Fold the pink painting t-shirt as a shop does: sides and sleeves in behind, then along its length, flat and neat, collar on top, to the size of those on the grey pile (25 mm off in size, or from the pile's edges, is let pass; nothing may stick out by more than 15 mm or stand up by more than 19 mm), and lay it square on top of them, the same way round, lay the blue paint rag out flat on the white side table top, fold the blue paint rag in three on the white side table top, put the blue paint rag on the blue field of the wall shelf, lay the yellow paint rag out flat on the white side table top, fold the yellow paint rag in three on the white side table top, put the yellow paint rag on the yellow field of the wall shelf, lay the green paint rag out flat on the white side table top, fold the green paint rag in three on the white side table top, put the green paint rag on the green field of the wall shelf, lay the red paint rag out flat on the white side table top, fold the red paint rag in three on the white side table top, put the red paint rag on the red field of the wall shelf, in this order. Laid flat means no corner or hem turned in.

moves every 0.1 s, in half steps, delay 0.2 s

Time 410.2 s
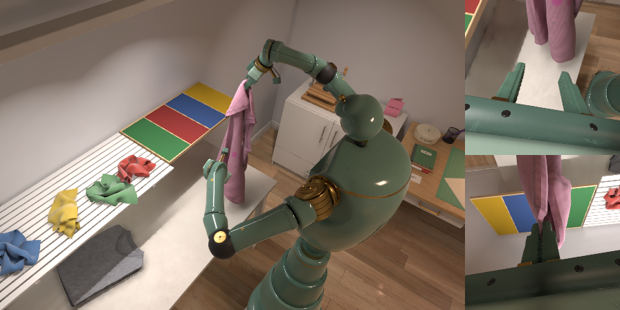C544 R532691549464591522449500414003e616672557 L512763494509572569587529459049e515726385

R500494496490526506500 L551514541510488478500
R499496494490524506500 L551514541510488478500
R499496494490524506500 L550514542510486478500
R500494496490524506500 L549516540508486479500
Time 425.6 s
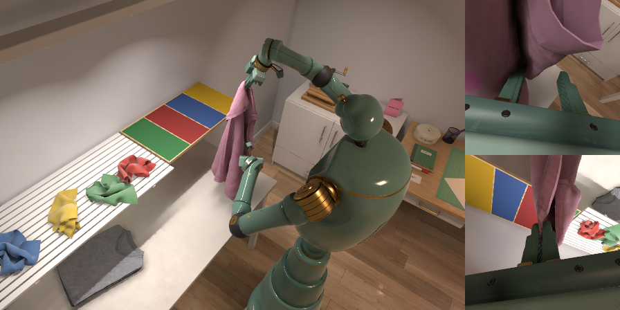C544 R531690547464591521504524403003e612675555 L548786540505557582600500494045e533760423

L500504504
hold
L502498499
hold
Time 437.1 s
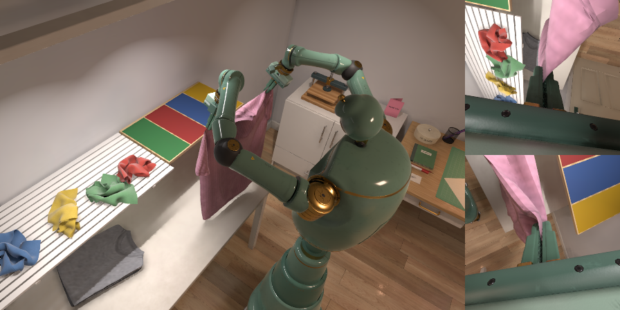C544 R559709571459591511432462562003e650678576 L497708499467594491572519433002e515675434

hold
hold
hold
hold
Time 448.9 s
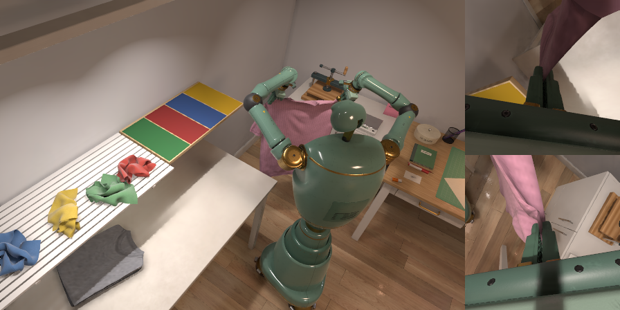C544 R682772651475591535488462592003e755746600 L576771634469594515512519403002e546729572

R502542499e504546510 L499540498497500499500e494540506
R502542499e504544510 L500540500e494538506
R502536499497500499500e503538508 L500536500500500500500e496534505
R502540499e502542511 L501540497e493536504
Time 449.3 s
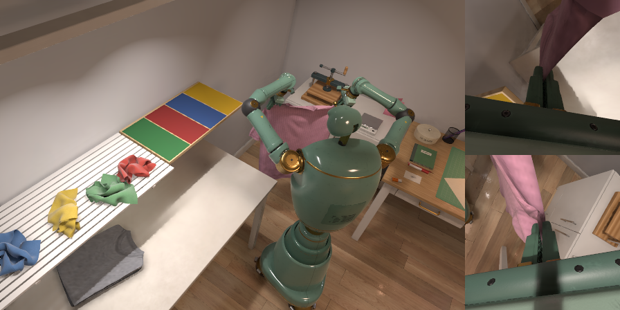C544 R682780651476591534488462592003e756754601 L576779634469594514512518402002e545735573

R500540500500500500500e504542510 L499540498e493536504
R500540500e504544510 L499540498e494536506
R501538497e504542510 L501540497e494536506
R501540497e504542510 L499540498e494536506
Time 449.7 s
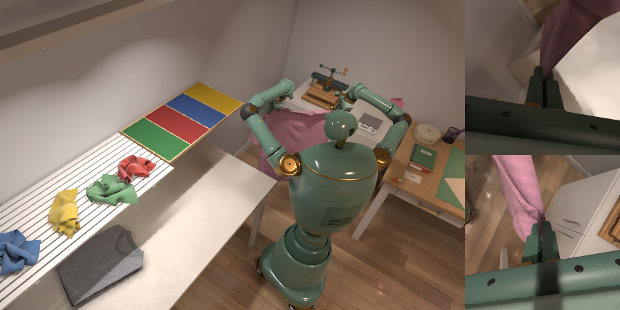C544 R682790651475591534488463592003e757765604 L576789634469594514512519403002e543745575

R502542499e504544510 L499540498e494536506
R502540499e505544511 L499540498e494536506
R501536497e502542511 L499538498e494534506
R501534497e502538511 L501534497e494532506
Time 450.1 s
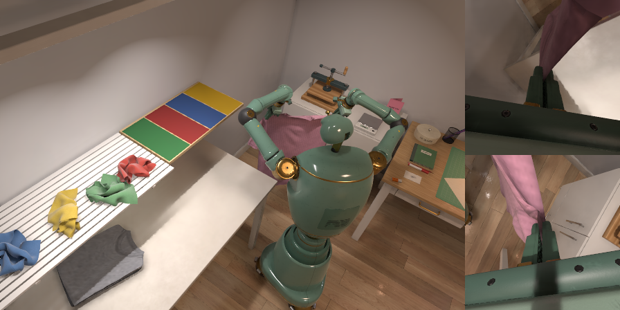C544 R682799651475591534488462592003e757773606 L576797634469594514512519403002e542751575

R501528497e501532509 L501526497e497526502
R501520497e501528509 L501520497e498522501
R501514497 L501514497
R501506497e501510502 L499508498e499506498
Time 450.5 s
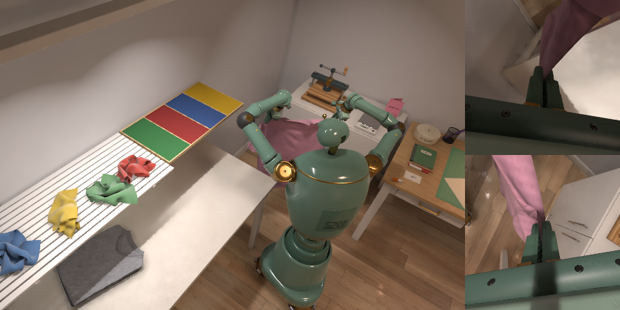C544 R682806651475591534488462592003e758783608 L577805634469594514512519403002e541759576

R502502496502500499500 L500502496
hold
hold
hold
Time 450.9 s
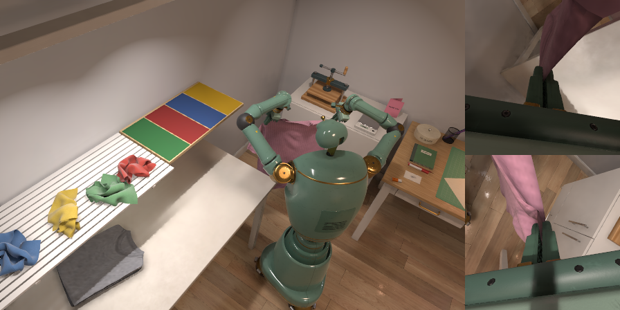C544 R682807650476591534488462592003e758784609 L577805633469594514512519403002e541760576

L499500498
hold
hold
hold
hold
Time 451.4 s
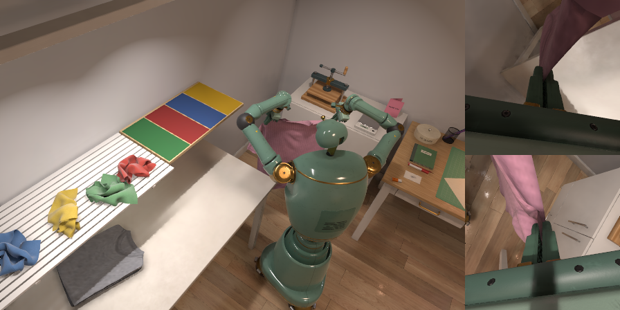C544 R682807650476591534488462592003e758784609 L576806633469594514512519403002e541760576

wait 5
R494512494500504500500 L493512504503504501500
R486526490500506500500 L487526510504506502500
R475542487500508500500 L478542518504508502500
R469558484498512501500 L471556525505510504500
R466562483498512501500 L468562527505512504500
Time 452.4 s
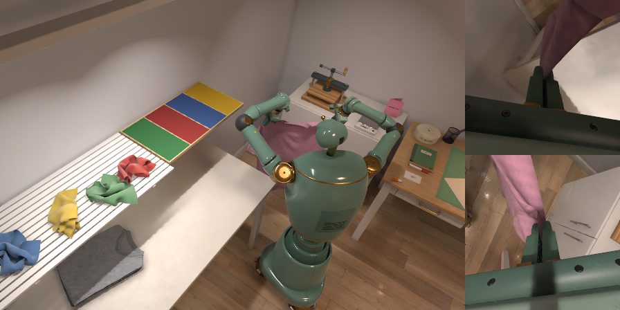C544 R680811649476591535491462592003e758785609 L575810635469594517509520403002e539762577

R468562482498512501500 L468562525505514504500
R468560480498512501500 L469560526505514504500
R465558477500512500500 L469558526505514504500
R462554477498514501500 L466556528506514506500
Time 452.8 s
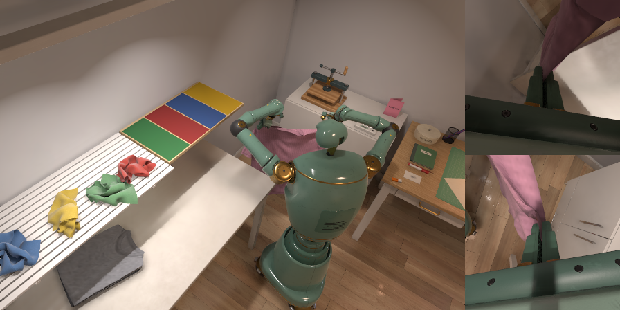C544 R673825646479591536499463593003e754788613 L568823641468592522500523403002e534773579

R460550478498516501500 L463552532508516505500
R459552476498518501500 L461552536508518505500
R456550475498516501500 L461550536508518505500
R454546475498516501500 L461544539509518506500
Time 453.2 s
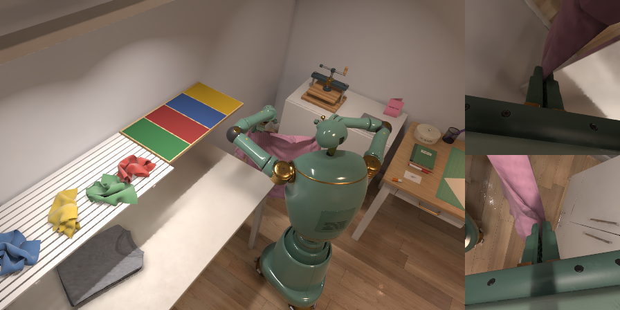C544 R664837641483591537510464593003e747791618 L560836648468590529488526404002e529785579

R451542471498518501500 L461538539509518506500
R448536469498518501500 L459532540509520506500
R443530469498520501500 L457530541509520506500
R442526470498520501500 L460526541509520506500
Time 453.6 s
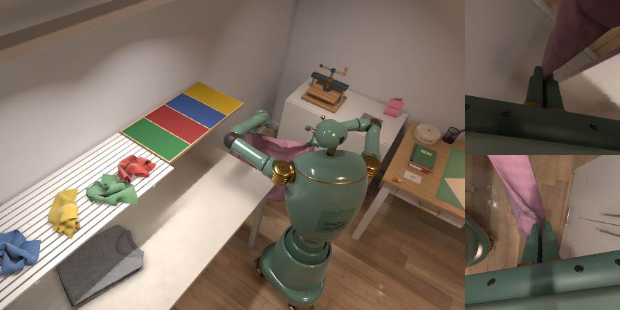C544 R654847635487592538523465591003e734792624 L552846656468587537474530408002e526794578

R442524470499518503500e419502510 L463524542509520506500
R440520472498520504500 L464518544509520506500
R439518474497520502500 L464514541509522506500
R435516475498520501500 L464516541509522506500
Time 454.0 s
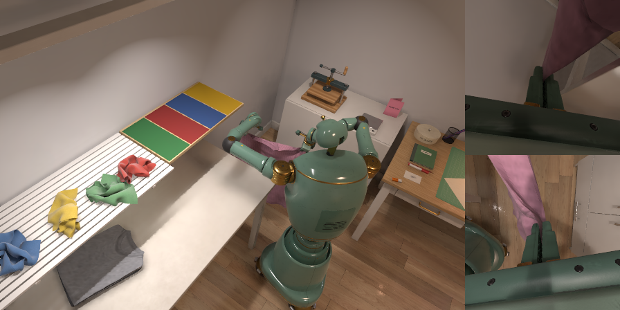C544 R639854628492592539539467586003e711791628 L542852667471583547458533416002e525801577

R435514475498520501500 L466514540510520505500
R435512475497520502500 L469512538511520507500
R436510476497518502500 L472508534510520508500
R448506481499514503500 L477506528508516505500
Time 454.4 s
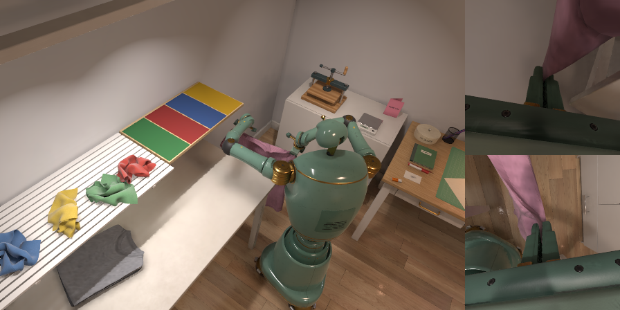C544 R624858623498593538552469580003e691790626 L535856676475579556444536425002e525806577

R465502486499510503500e460508489 L484502519505512504500
R483500492 L494500509
hold
R500498500500500500500 L500496500
